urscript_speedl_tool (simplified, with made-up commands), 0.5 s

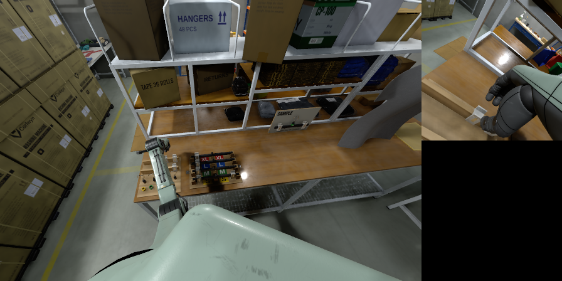R -318 794 579, 0 100 0, -12 0 99, 34, tips 20 30 149, 30 82 150, 9 82 150, -13 48 80. Base. Head -69 49. Camera 911, 0 75 66, 100 0 0

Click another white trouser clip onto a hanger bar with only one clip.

speedl(in_tool([0.007, 0.003, 0.019, 0.00, 0.00, 0.00]), a=5)
rq_move(180)
set_thumb([0.000, 0.000, 0.000])
set_index([0.000, 0.000, 0.000])
set_middle([0.000, 0.000, 0.000])
set_ring([0.000, 0.000, 0.000])
set_base([0.000, 0.000, 0.000])
set_head([0.00, 0.00])
